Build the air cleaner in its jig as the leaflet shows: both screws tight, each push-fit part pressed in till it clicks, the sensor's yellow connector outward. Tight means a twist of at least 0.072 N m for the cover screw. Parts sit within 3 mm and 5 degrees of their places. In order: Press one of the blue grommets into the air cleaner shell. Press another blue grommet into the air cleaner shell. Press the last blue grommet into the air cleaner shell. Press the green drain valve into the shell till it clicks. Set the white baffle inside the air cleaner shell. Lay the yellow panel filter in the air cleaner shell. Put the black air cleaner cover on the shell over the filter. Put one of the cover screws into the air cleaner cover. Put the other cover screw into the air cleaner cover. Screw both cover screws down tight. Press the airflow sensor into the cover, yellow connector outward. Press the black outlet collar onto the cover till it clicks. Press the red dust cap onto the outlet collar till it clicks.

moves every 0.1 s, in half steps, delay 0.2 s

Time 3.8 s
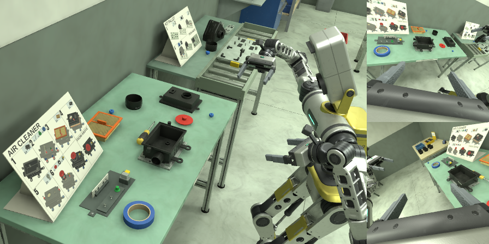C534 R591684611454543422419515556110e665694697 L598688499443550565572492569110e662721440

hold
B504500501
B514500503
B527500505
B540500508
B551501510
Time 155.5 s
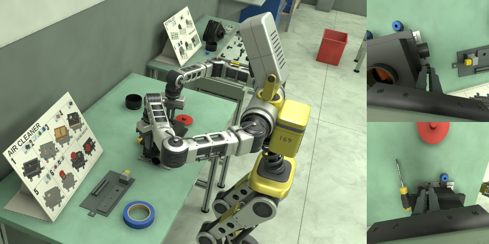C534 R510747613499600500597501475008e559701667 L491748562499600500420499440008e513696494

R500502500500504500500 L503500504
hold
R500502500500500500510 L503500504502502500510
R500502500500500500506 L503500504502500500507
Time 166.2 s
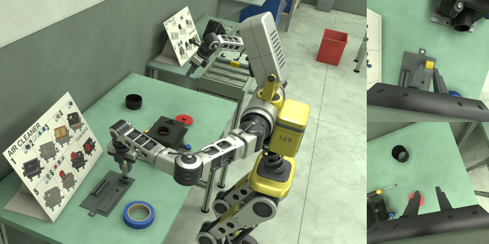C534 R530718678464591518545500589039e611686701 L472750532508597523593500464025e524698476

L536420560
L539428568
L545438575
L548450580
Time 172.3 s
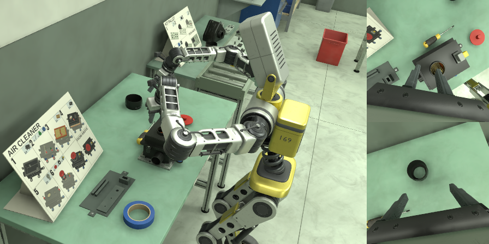C534 R486739673458589517539501592105e579692689 L494723573483594529587500550038e516684489

R439554501501496504500 L457486433503434506503
R460546506501496504500 L459486437503438506500
R479530506 L465490444503446506500
R491514504 L476492460501462504500
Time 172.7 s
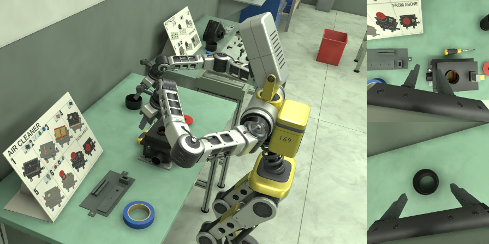C534 R471751673456588517536500593109e567698678 L484719558468593520553500585041e522684481

L485494476500478502500
L492498489500490502500
hold
hold
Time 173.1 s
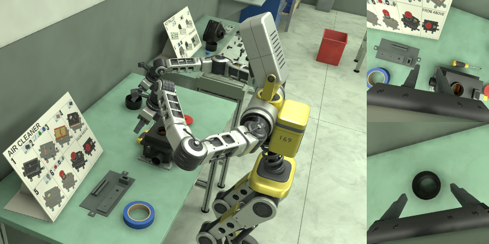C534 R469754674455588517535500593109e565701675 L479718551461591512530499595041e524684478

hold
R494508499
R490516500
R484524501
R480530502500502502500
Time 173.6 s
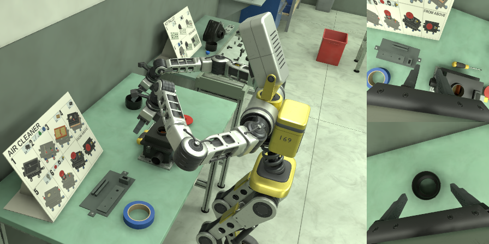C534 R468754674455587517536500593109e564701675 L479718551461591512529500596041e524684478

R480532504
R483530505
R487522505
R491516504
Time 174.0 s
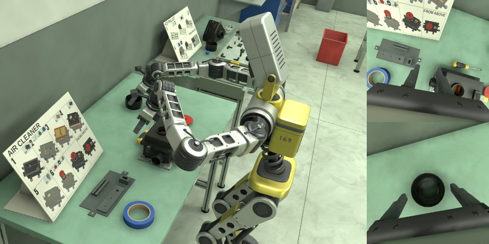C534 R464760674454587517536500593109e561704670 L479718551461591512529500596041e524684478

R496510501
hold
hold
hold
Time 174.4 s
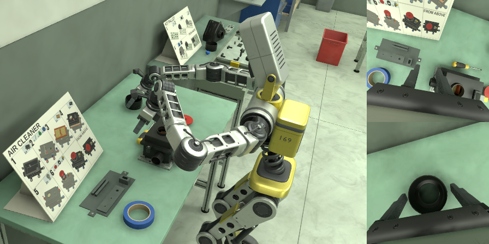C534 R462764675454587517536500593109e559707666 L479718551461591512529500596041e524684478

R500500502500500500460
R500500502500500500460
R500500500500500500460
R500500500500500500460
R500500500500500500490
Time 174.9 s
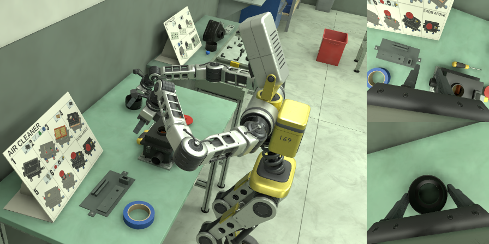C534 R462764675454587517536500593085e559707666 L479718551461591512530500596041e524684478

R500500500500500500490
R500500500500500500490
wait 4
R498486500
R499472496
R501448484500496500500
R502432467500492500500
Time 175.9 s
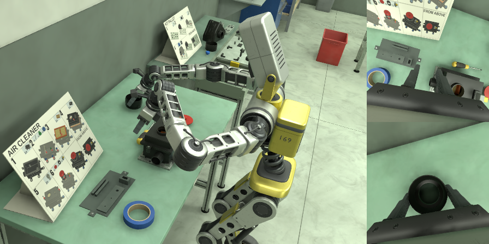C534 R462762675454587518536500593085e559706666 L479718551461591512529500596041e524684478

R500422449500488500500
R501422433500484500500
R502420424500484500500
R501422422500484498500
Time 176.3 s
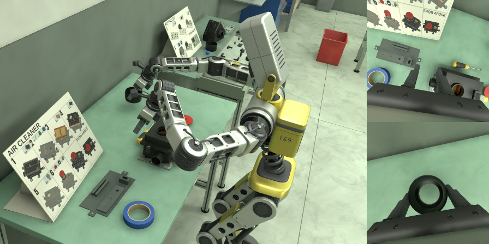C534 R462748666453587514530500595085e560700668 L479718551461591512529500596041e524684478

R505426420500482498500
R510432417500482500500
R516440411500482500500
R521450406500482500500
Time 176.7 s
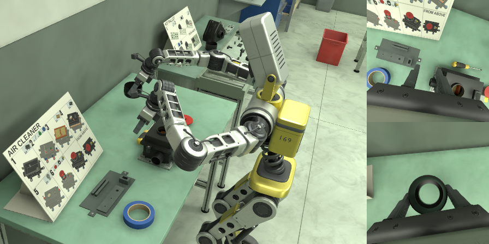C534 R463731649452587508517500599085e558691666 L479718551461591512529500596041e524684478

R528466403500482500500
R536478399500482500500
R540488401498482500500
R546496402500482500500
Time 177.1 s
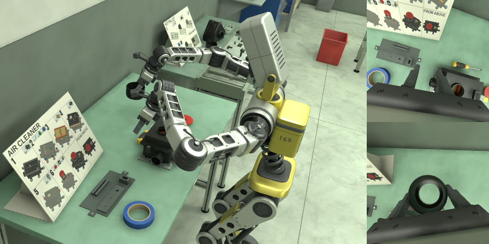C534 R469722629451587502504500600085e557686663 L479718551461591512529500596041e524684478

R551500403500484500500
R555500406500484500500
R560500411500482498500e498488488
R567500414500482498500
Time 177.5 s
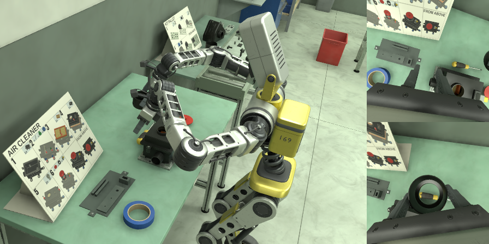C534 R479721607451587496491499600085e556684660 L479718551461591512529500596041e524684478

R572500419500484500500
R573502423500484500500
R566512432500482500500
R555524447500484500500
